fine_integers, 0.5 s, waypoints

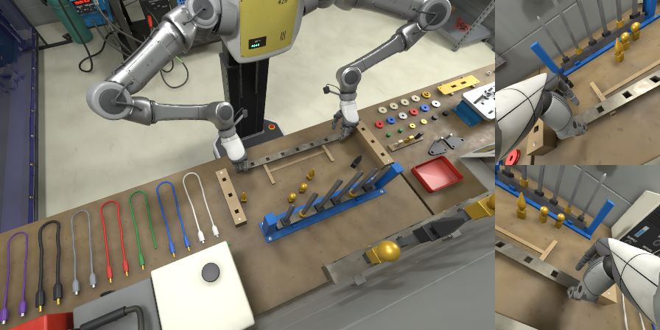R 429 -229 860, 0 12 -99, 100 -4 0, 25, tips 14 22 135, 16 80 136, 7 47 80, -11 44 71. L 447 206 859, 0 -12 -99, -100 3 0, 26, tips 14 -22 134, 16 -80 135, 7 -47 80, -11 -44 71. Base. Camera 879 -390 1727, -44 18 -88, 38 92 0
42934,-22940,86046,-22066,-21144,-1305,2518,1385,2208,13455,1631,7969,13588,690,4725,7995,-1074,4375,7142,44675,20551,85898,21201,-21958,1314,2569,1382,-2161,13408,1649,-7985,13539,694,-4716,8021,-1059,-4352,7122,0,0,0

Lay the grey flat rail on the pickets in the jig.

42876,-22561,83021,-22062,-21140,-1304,2486,1456,2396,13457,1626,7771,13587,671,4715,7968,-1076,4374,7151,44634,20139,82864,21198,-21953,1308,2530,1455,-2262,13411,1645,-7985,13541,692,-4724,8038,-1061,-4352,7132,-3,58,-1
